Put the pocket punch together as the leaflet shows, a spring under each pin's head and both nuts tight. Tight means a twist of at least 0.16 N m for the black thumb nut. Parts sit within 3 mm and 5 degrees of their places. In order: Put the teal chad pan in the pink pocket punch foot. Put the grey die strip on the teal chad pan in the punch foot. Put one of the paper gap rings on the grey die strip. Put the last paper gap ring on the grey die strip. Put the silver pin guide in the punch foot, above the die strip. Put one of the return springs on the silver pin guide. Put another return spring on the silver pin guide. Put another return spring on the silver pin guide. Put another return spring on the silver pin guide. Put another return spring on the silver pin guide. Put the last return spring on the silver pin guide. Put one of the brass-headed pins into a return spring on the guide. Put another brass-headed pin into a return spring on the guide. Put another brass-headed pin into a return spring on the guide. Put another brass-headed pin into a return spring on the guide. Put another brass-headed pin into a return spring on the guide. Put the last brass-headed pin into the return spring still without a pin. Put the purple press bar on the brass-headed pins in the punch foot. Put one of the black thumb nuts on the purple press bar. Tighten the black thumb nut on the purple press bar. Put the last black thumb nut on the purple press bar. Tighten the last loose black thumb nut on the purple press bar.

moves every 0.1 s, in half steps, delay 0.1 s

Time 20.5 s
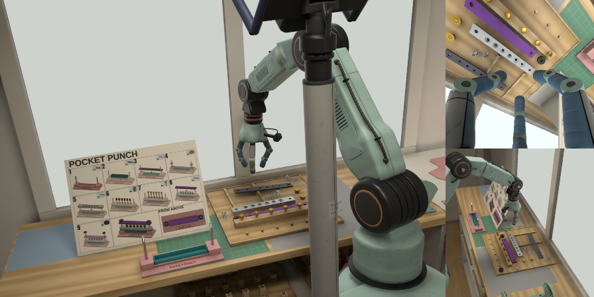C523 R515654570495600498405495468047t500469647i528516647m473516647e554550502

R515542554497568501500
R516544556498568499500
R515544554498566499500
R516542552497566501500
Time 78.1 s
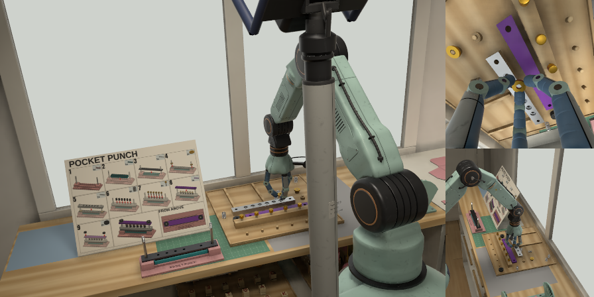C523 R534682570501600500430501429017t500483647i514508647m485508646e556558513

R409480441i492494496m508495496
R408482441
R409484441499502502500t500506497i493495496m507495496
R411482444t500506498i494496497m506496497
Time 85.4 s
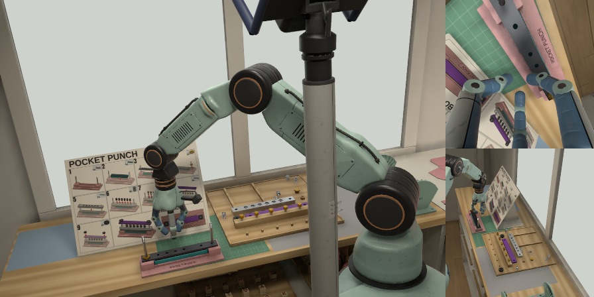C523 R453679521500600500428500431026t500479647i518510647m482511647e515567487

R585502573
R584504575
R582504574
R583504573
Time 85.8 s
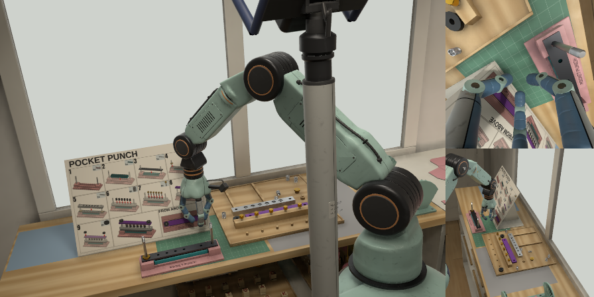C523 R472680537500600500428500430026t500479647i518510647m482511647e525563495

R582502568500498500500
R585500567
R586498565
R586498565
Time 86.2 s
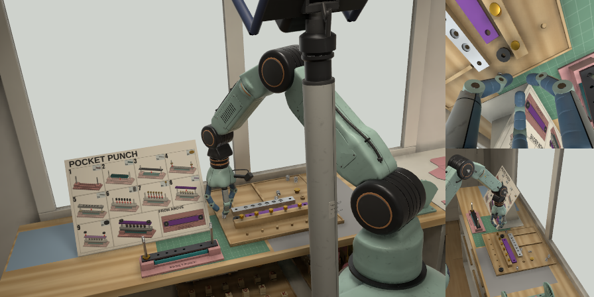C523 R490680552500600500429500429026t500479647i518510647m482511647e534561503

R588498566
R586500563
R585500563501498498500
R586500563
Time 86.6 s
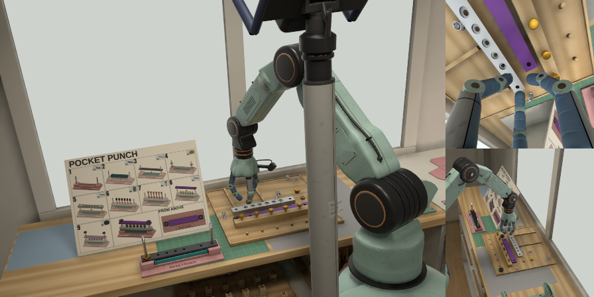C523 R510680566500600500429500429026t500479647i518510647m482511647e544560509

R585500563
R588502564
R588502564
R586500563
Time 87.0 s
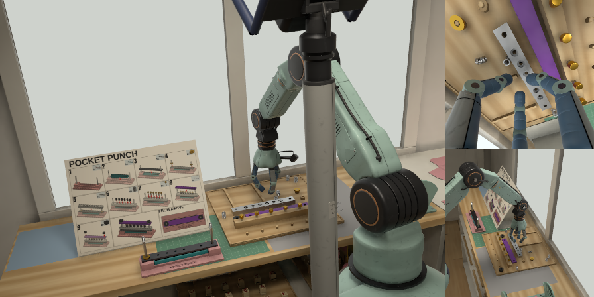C523 R529680580500600500430500429026t500479647i518510647m482511647e553562516

R585502563
R579508556500498500500
R565514546
R550522536
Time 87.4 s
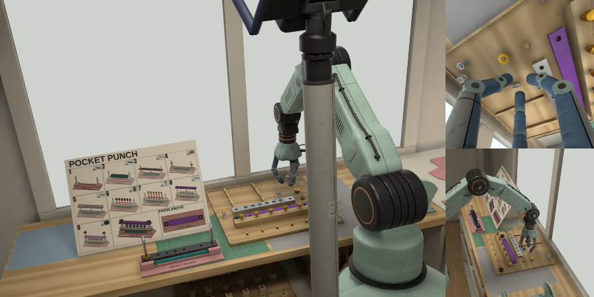C523 R547681593500600499430499428026t500479647i518510647m482511647e562567523

R531528524
R516526513
R507516505
hold
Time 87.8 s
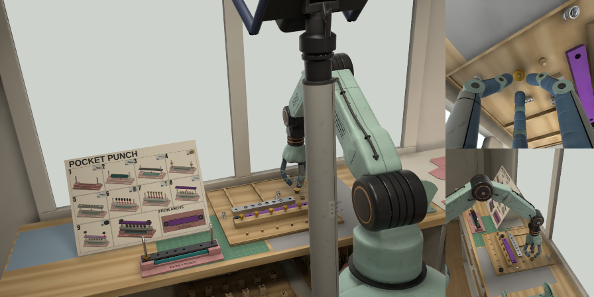C523 R554686597500600499431499428026t500479647i518510647m482511647e566572528

hold
hold
R500506500t500498500i502502500m498501500
R503522499
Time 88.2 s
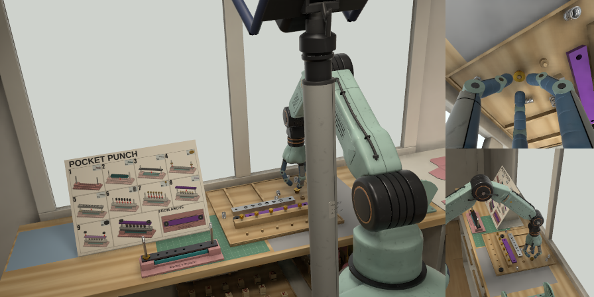C523 R554687597500600500430500428026t500479647i518510647m482511647e566572528

R504530500
R503526499
R500516500m499500500
hold
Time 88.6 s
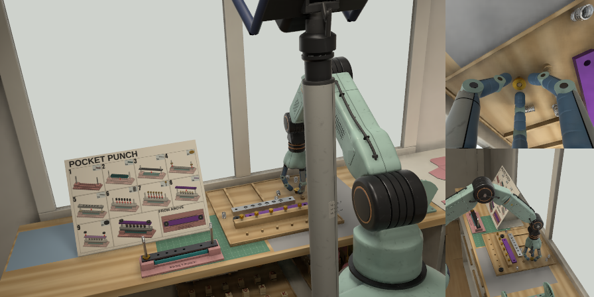C523 R554692597500600500430500428030t500477647i520512647m480512647e566575530

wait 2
Rt500506500i495497500m505497500
hold
Rt500506500i495497500m505497500
Rt500506499i495496499m505497499
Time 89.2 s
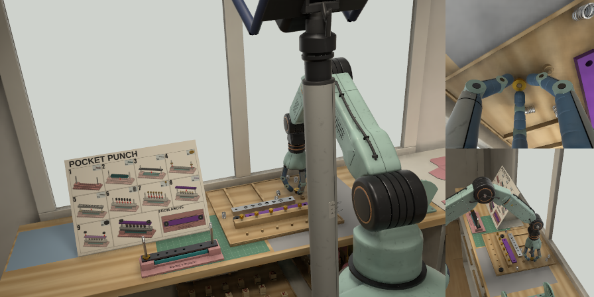C523 R554692597500600500430500428023t500481647i517510647m483510647e565576530

Ri494496499m505497499
Ri496498498m504498498
Rt500506497i492496496m508495496
Rt500508496i491495494m509494495
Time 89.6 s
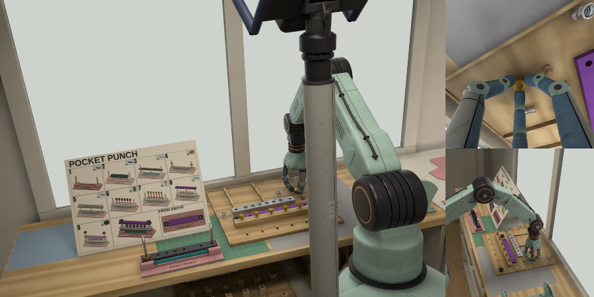C523 R554692597500600500430500428017t500484647i514508647m485509647e565576530

Ri491495495m509495495
hold
Ri492496496
hold
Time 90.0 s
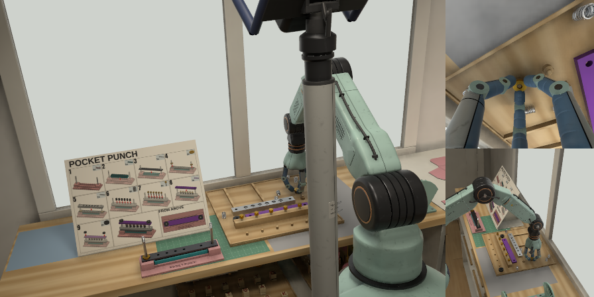C523 R554692597500600500430500428016t500485647i514508646m485508647e565576530

hold
R496480494
R489460485
R469454464
R450460443
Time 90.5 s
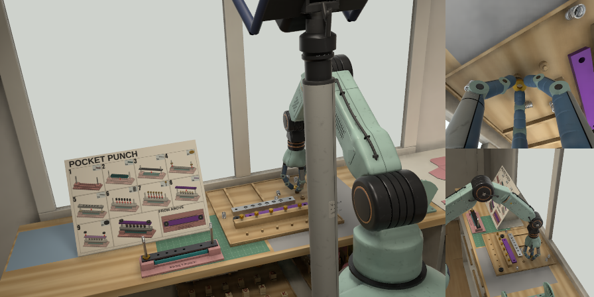C523 R553688596500600500430500428016t500485647i514508646m485509646e565572528

R437466431
R433472427
R431476424
R428480423
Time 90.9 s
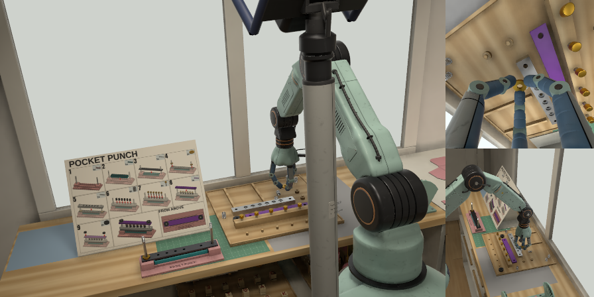C523 R540681582500600500430500428016t500485647i514508646m485509647e559562518

R428480423
R431478426500500500500
R431476426
R433478427
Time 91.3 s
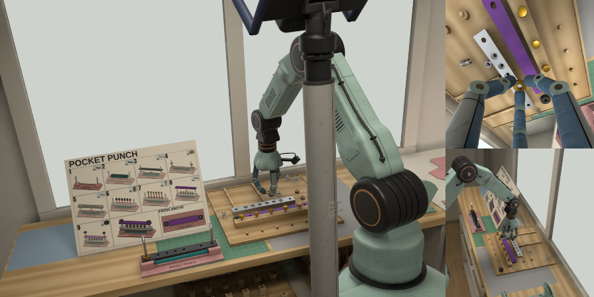C523 R525676565500600501430501428016t500485647i514508646m485509647e553554507

R434480428
R433480427i491497497m509494496
R433480425
R430478424
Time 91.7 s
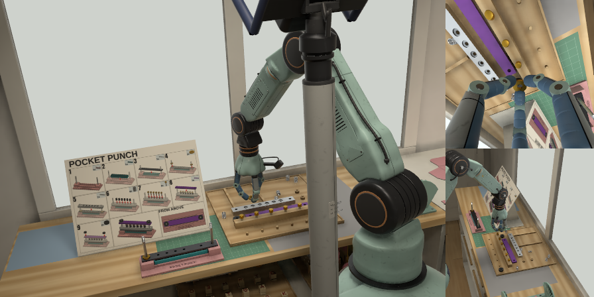C523 R509671549501600501430501428016t500485647i514508646m485509647e548549497

R430478422
R433478421
R434480428
R436486435
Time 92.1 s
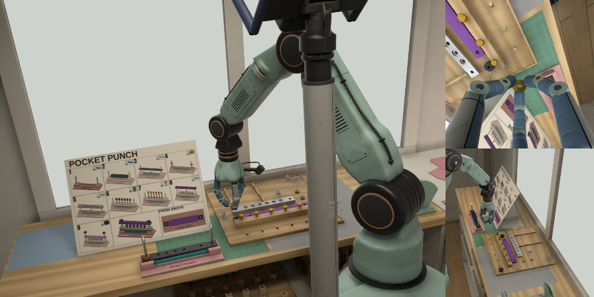C523 R494666532501600501430501428016t500485646i513509647m484508647e543546488

R443494444
R454504453
R468514467
R482520482
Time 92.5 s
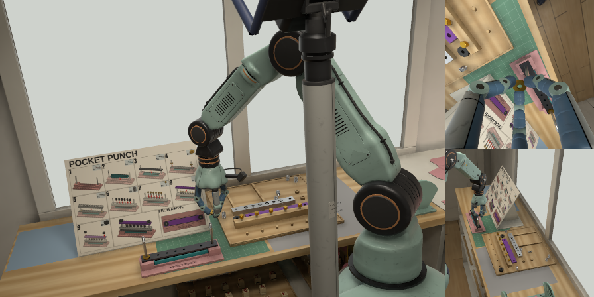C523 R481665519501600501430501428016t500485646i513509647m484508647e538547483

R492516493t499506498i493496496m511495495
hold
hold
hold
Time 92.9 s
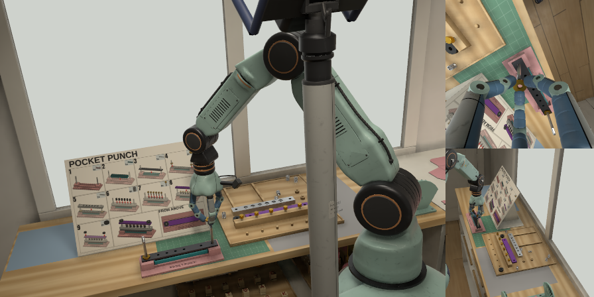C523 R479668517500600501430501428016t500485647i513509647m484509647e535548483

R502502501499500502500t500506496i492495495m509495495
R504508502500500504500
R503512503500500504500
R502510501
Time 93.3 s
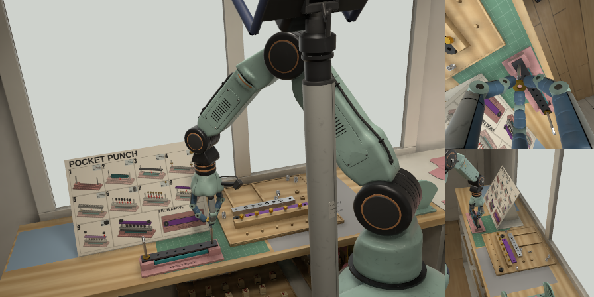C523 R479669517499600500430499428016t500485646i513508646m485509647e536548483

R500508500
R500506500
R500506500
R500506500
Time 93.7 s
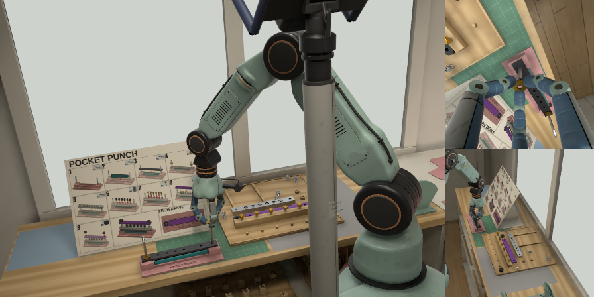C523 R479671517498600500430499428016t500485646i513508646m485509647e535549484

R500504500
hold
hold
hold
